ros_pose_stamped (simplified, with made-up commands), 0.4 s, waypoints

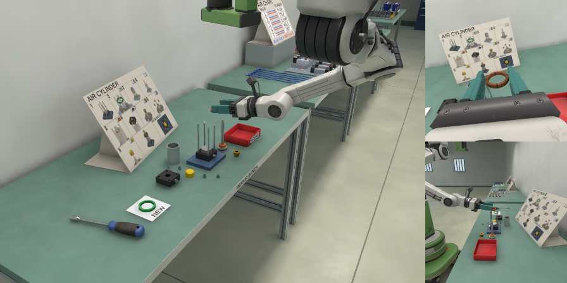R 835 -193 199, 94 28 -19, 29 -96 0, 50. Base. Camera -52 676 684, 65 -61 -45, -68 -73 1
pose: {position: {x: 0.8348, y: -0.1927, z: 0.1990}, orientation: {x: -0.764, y: -0.112, z: -0.629, w: 0.094}}
gripper: {position: 0.0502}
base: {forward: 0.0000, left: 0.0000, turn_left: 0.000}

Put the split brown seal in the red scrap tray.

pose: {position: {x: 0.8559, y: -0.3307, z: 0.1259}, orientation: {x: -0.853, y: -0.130, z: -0.500, w: 0.075}}
gripper: {position: 0.0464}
base: {forward: 0.0001, left: 0.0001, turn_left: 0.000}
